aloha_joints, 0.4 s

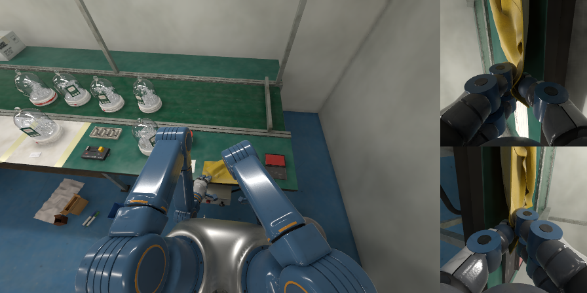R joints -24 106 -30 124 10 -104 25, 391 -112 46, 89 22 -40, 41 0 91, 0, tips 0 -7 117, 17 7 119, -16 10 120. L joints 3 94 -16 124 -12 -103 -8, 391 110 47, 89 -21 -40, -40 0 -91, 0, tips 0 11 118, 16 -5 118, -16 -3 117. Torso joints 276. Camera 51 7 849, 56 6 -83, 10 -99 0
[0.059, 1.641, -0.271, 2.157, -0.217, -1.801, -0.141, 0.00, 0.000, 0.011, 0.118, 0.016, -0.005, 0.118, -0.016, -0.003, 0.117, -0.427, 1.849, -0.530, 2.157, 0.170, -1.811, 0.444, 0.00, 0.000, -0.007, 0.117, 0.017, 0.007, 0.119, -0.016, 0.010, 0.120, 0.276]

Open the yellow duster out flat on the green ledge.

[0.003, 1.436, -0.253, 2.298, -0.192, -1.635, -0.118, 0.00, 0.000, 0.003, 0.113, 0.015, 0.002, 0.115, -0.015, 0.001, 0.115, -0.498, 1.669, -0.586, 2.295, 0.060, -1.672, 0.485, 0.00, 0.000, 0.001, 0.113, 0.015, 0.005, 0.118, -0.015, 0.006, 0.118, 0.276]
